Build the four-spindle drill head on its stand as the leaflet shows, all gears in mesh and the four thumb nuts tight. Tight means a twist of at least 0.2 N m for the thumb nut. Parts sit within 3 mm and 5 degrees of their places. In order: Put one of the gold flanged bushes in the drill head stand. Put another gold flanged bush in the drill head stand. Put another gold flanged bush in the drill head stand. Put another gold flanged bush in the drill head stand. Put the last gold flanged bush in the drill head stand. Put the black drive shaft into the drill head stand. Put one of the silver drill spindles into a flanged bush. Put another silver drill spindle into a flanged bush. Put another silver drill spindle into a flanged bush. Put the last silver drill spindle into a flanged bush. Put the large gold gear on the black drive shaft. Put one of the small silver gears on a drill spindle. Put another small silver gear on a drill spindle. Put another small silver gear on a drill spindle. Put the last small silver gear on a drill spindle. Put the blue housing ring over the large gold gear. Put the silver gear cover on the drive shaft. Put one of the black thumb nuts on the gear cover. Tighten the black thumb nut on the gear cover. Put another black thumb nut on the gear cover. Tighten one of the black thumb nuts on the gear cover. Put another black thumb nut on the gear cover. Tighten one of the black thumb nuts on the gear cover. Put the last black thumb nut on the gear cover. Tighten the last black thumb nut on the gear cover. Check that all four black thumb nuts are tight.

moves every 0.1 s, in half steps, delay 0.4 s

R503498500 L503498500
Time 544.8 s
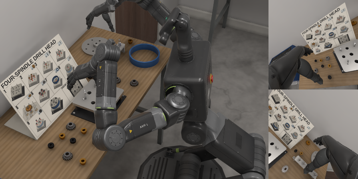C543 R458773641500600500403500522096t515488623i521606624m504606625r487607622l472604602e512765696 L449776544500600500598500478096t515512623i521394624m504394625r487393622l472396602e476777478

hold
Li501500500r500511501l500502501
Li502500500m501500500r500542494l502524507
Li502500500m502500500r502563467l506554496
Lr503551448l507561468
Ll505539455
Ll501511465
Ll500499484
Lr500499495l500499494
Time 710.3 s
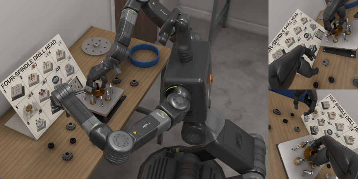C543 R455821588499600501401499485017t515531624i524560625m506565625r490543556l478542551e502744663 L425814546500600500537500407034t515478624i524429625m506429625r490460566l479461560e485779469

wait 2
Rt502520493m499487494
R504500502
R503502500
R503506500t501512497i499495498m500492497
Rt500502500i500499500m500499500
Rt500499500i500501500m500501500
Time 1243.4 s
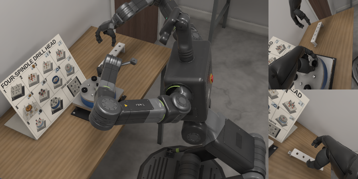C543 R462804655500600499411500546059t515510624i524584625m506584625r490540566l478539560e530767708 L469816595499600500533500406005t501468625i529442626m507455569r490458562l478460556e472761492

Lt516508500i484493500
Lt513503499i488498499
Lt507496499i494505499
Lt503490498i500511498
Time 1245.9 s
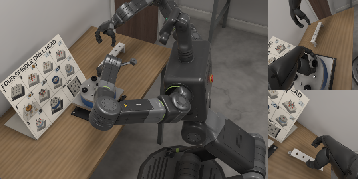C543 R462804655500600499411500546059t515510624i524584625m506584625r490540566l478539560e530767708 L469816595499600500533500406016t507474625i523433626m507455569r490458562l478460556e472761492

Lt497489498
Li503511497
Lt496488498i504511497
Lt495487497i505512496
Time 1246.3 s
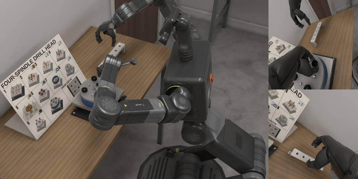C543 R462804655500600499411500546059t515510624i524584625m506584625r490540566l478539560e530767708 L469816595499600500533500406013t517473625i515435626m507455569r490458562l478460556e472761492

Lt495486498i505512497
Lt496485498i504513497
Lt498485498i502513497
Lt500485498i500513497
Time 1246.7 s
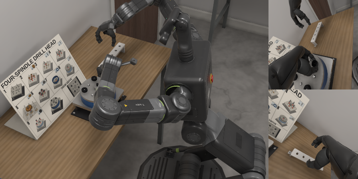C543 R462804655499600499411500546059t515510624i524584625m506584625r490540566l478539560e530767708 L469816595499600500533500406012t513473625i519436626m507455569r490458562l478460556e472761492

Lt496496500i503502500
Lt495499500i504499500
L500500500t495501499i504498499
Lt499503499i501496499
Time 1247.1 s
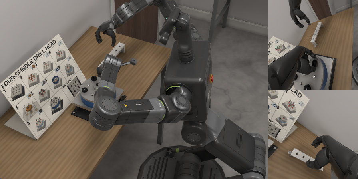C543 R462804655500600499411500546059t515510624i524584625m506584625r490540566l478539560e530767708 L469816594499600500533500406006t504468625i527440626m507455569r490458562l478460556e472761492

Lt506507500i494493500
Lt514509500i487492500
Lt517507500i485494500
Lt512502499i489499500
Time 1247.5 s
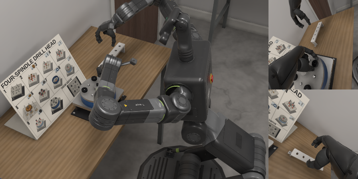C543 R462804655500600499411500546059t515510624i524584625m506584625r490540566l478539560e530767708 L469816595499600500533500406005t498467625i532440625m507455569r490458562l478460556e472761493

Lt506495499i496505500
Lt502489498i500511498
Lt501487498i502513498
Lt498489498
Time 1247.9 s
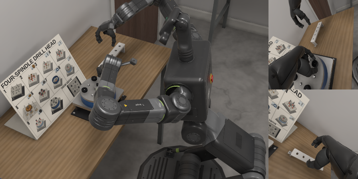C543 R462804655500600499411500546059t515510624i524584625m506584625r490540566l478539560e530767708 L469816595499600500533500406018t513476625i517432625m507455569r490458562l478460556e472761493

Lt497489498
Lt496488498i503511497
Lt496487498i505511497
Lt495486498i505512497
